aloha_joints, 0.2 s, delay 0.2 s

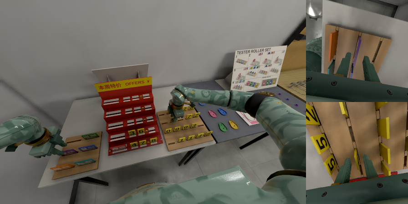R joints 66 44 -85 97 -140 94 116, 446 -224 44, -1 0 -100, -100 -1 1, 30. L joints 57 72 -76 111 98 -89 -24, 376 378 73, 0 1 -100, 100 0 0, 30. Torso joints 418. Base. Camera 118 -17 591, 66 -15 -74, -22 -98 0
[0.992, 1.259, -1.321, 1.930, 1.707, -1.552, -0.423, 0.27, 1.146, 0.760, -1.483, 1.686, -2.440, 1.635, 2.024, 0.27, 0.418, 0.000, 0.000, 0.000]

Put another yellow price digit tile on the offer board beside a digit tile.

[0.992, 1.259, -1.321, 1.930, 1.708, -1.552, -0.423, 0.27, 1.146, 0.760, -1.483, 1.686, -2.440, 1.635, 2.024, 0.06, 0.418, 0.000, 0.000, 0.000]
